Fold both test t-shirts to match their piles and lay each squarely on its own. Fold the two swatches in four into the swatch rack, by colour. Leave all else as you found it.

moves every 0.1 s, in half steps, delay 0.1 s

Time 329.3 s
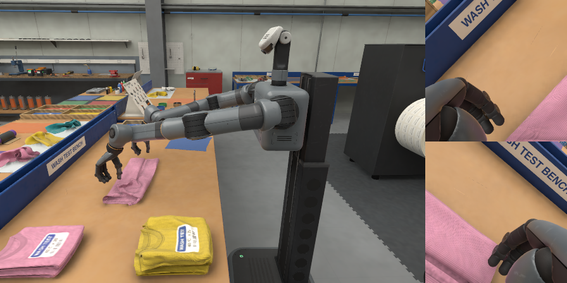C520 R408634579517599502402517495035t517521624i526573625m506572625r485572621e505576620 L396633503517599498597483486034t517479624i526428625m506428625r485427621e490563462

R506472498500494506500 L506474498502504506500e504476470
R504486498 L502488500502502502500
R500496500 L500496500
hold
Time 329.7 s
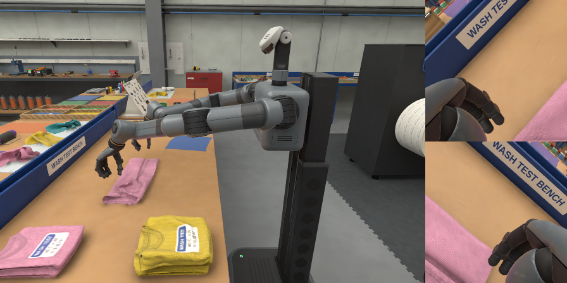C520 R409629579513599502401513491036t517521624i526573625m506573625r485573621e507574624 L397628503513599498598487483035t517479624i526427625m506427625r485427621e491558456

L500500500
R502498498500498500500 L502498498
R512488495500492502500 L504490492500504502500
R523478489498486504500t500501500i500499500 L507480482502510504500t500499500
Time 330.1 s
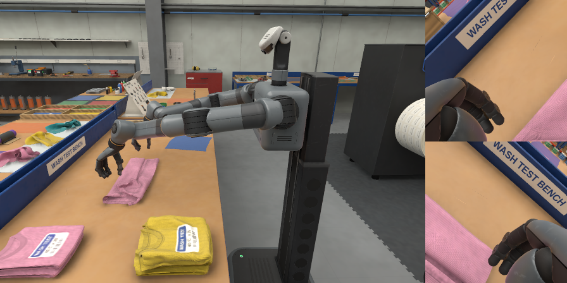C520 R409629579513599502401513490036t517521624i526573625m506573625r485573621e507574624 L397628503513599498598487482035t517479624i526427625m506427625r485427621e491558455

R537468484498478506500 L516470473504516506500
R547460479498470508500r500499500e530478540 L522464463504520508500i500501500m500501500r500501500
R552458475497466510500t500501500i500499500m500499500 L525464457503522510500t500499500
R554464471495466510500r500498500 L525468455503524510500r500502500
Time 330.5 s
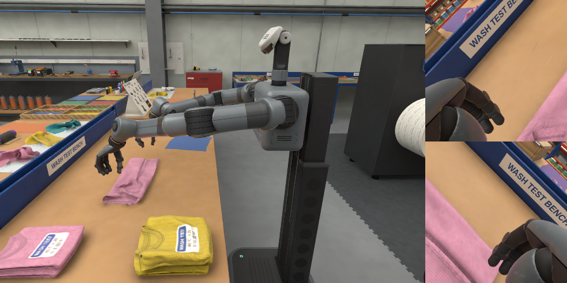C520 R417621575507600503404507472035t517521624i526572625m506573625r485572621e512572630 L400621496507600499595493470034t517479624i526428625m506428625r485428621e494555445

R552470465496466508500t500505499i500497499 L525476455504524508500t500496499i500503499m500502499
R552478463496466508500t500501500i500499500m500498500 L527482454502522506500t499500500i500501500m500501500
R555486459498468506500t500503500i500498500 L529488450502524504500t500497500i500502500m500501500
R557490455498468502500t500499500i500500501m500499500 L529492448502526502500t500500501i500500501
